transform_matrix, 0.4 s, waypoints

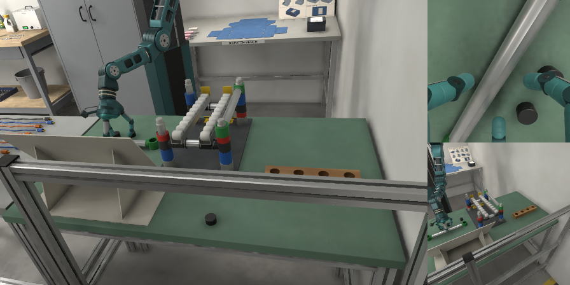R 191 -510 41, 0 1 -100, -53 85 1, 66, tips 0 -41 152, 36 21 152, -36 21 153. Base. Camera 1270 -952 664, -64 55 -54, 70 71 -11
matrix: -0.845 -0.534 -0.004 0.191 -0.534 0.845 0.006 -0.510 0.001 0.008 -1.000 0.041; gripper: 0.066; thumb: 0.000 -0.041 0.152; index: 0.036 0.021 0.152; middle: -0.036 0.021 0.153
base: 0.000 0.000 0.000

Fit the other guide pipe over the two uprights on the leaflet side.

matrix: -0.845 -0.534 -0.003 0.192 -0.534 0.845 0.002 -0.510 0.001 0.004 -1.000 0.026; gripper: 0.065; thumb: 0.000 -0.040 0.152; index: 0.034 0.020 0.152; middle: -0.034 0.020 0.153
base: 0.000 0.000 -0.001
